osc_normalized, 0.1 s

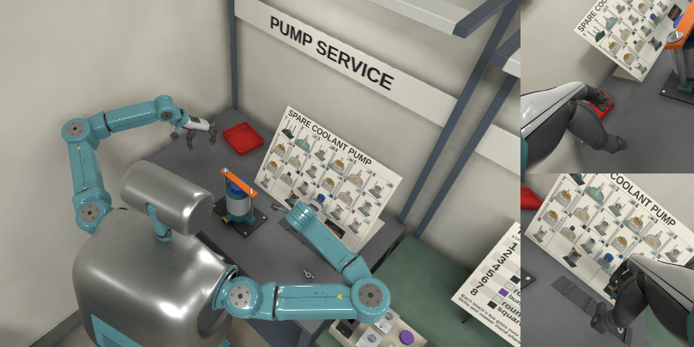R 476 -252 136, 4 14 -99, 98 -22 1, 29, tips 16 17 107, 16 77 107, 6 44 74. L 582 223 172, 1 0 -100, -81 59 -1, 66, tips 15 -6 125, 24 -87 125, 7 -87 125. Base. Camera -255 -453 1240, 58 30 -76, 48 -88 3

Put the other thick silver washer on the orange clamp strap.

[-0.008, -0.123, -0.078, 0.001, 0.007, 0.042, 0.39, 0.000, 0.000, 0.000, 0.000, 0.000, 0.000, 0.000, 0.000, 0.000, 0.000, 0.000, 0.000, 0.000, 0.000, 0.000, -0.39, 0.000, 0.000, 0.000, 0.000, 0.000, 0.000, 0.000, 0.000, 0.000, 0.000, 0.000, 0.000]
